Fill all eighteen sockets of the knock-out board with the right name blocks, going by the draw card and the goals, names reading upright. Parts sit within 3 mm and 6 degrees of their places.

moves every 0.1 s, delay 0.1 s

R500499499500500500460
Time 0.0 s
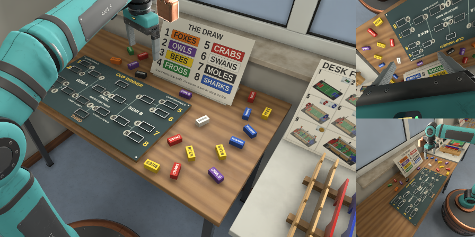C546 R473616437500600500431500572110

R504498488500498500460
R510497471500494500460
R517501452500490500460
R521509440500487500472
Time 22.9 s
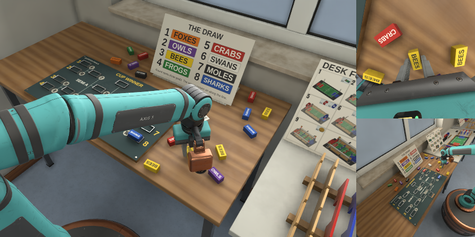C546 R511687389500600500598500519024

R499498500
R499491500
R499478500
R491472506500499500500
R475474516500496500500
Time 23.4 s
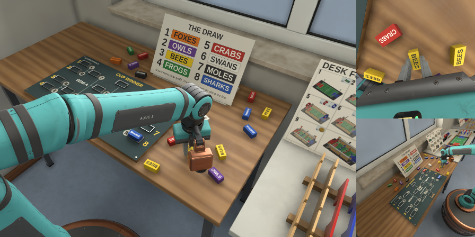C546 R511685389500600500598500519023

R459482529500494500500
R446487538500491500500
R440490543500491500500
R436491545501490500500
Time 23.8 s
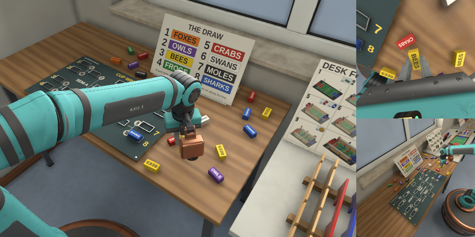C546 R501678396500600499597500523023

R435492545501490501500
R435493545501490501500
R435494546501490501500
R434495546501490501500
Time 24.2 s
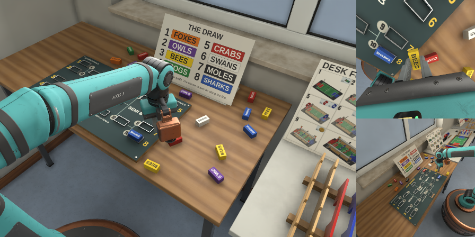C546 R482676410501600499594499533023

R434496546500490501500
R434496546500489501500
R435496546500489501500
R435497546501489501500
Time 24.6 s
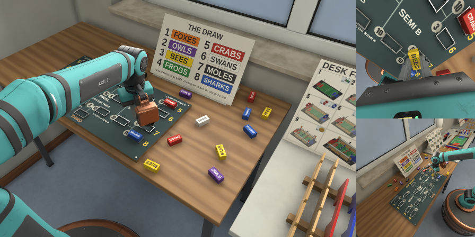C546 R463674424501600499590499543023

R435497546501490501500
R434497546501490501500
R434498546501490501500
R434498546500490501500
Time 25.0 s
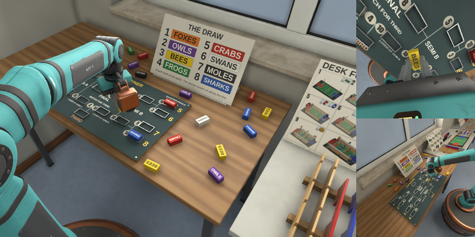C546 R443674438501600499585499553023

R435498546500490501500
R435498546500490501500
R435498546501490501500
R435498545501490501500
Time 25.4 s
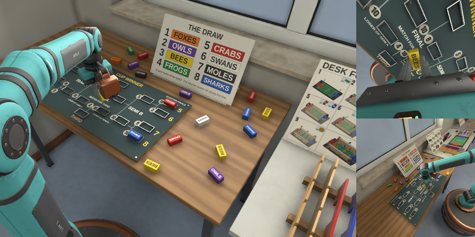C546 R423673452501600499579500561023

R435499545501490501500
R435499545500490501500
R435500546500490501500
R435501546500490501500
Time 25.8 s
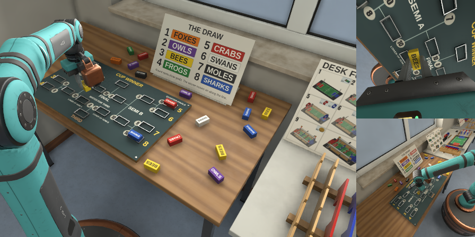C546 R403673466501600500572500569023

R435502546501490501500
R435503546501490501500
R438504543501490501500
R445504538500491501500
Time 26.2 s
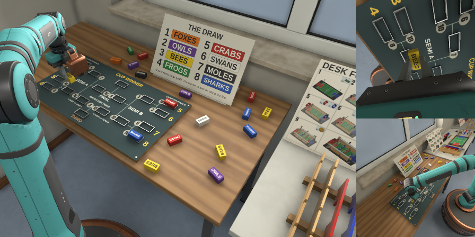C546 R384673480501600500565500576023

R458507529500493500500
R474513517
R488516508
R496515502
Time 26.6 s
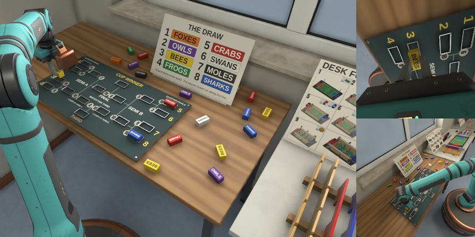C546 R369676490501600499558500581023

R499510500
hold
hold
hold
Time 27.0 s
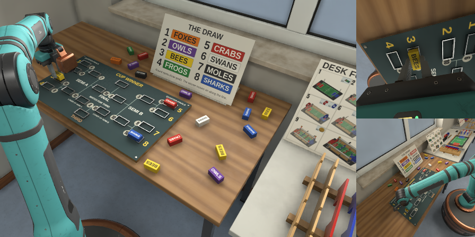C546 R368680491501600499558500582023

hold
hold
hold
R501498498
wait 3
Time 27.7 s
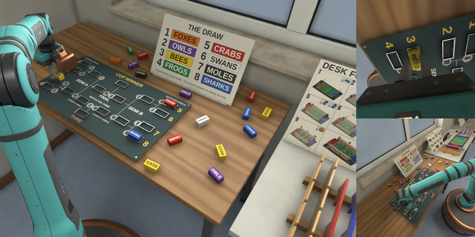C546 R368680491501600500558500582023

R500498498
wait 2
R500500498
R500502498
R500507498
R500510498
